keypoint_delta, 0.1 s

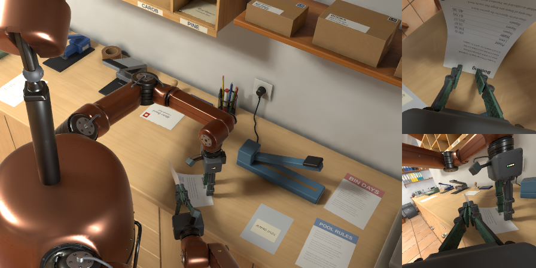R -13 1245 995, -19 5 98, 98 -1 19, 1. L 89 1325 1085, 0 100 0, -18 0 98, 40. Camera 1348, 3 70 71, 100 -5 0

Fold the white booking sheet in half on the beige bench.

R516497503505501502496508499 L500502500498500504499501495
